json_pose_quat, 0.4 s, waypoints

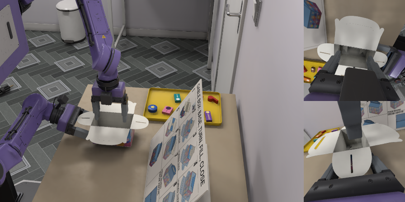R 408 -29 48, 94 0 -35, 0 -100 0, 77. L 466 -42 118, 0 0 -100, -100 0 0, 80. Base. Camera 706 -917 837, -10 80 -59, 99 12 0
{"right": {"position": [0.408, -0.029, 0.048], "rotation": [0.001, 0.820, 0.003, 0.572], "gripper": 0.077}, "left": {"position": [0.466, -0.042, 0.118], "rotation": [0.001, -0.707, 0.707, 0.000], "gripper": 0.080}, "base": [0.000, 0.000, 0.000]}

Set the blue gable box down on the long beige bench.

{"right": {"position": [0.407, -0.029, 0.040], "gripper": 0.073}, "left": {"position": [0.467, -0.042, 0.117]}}
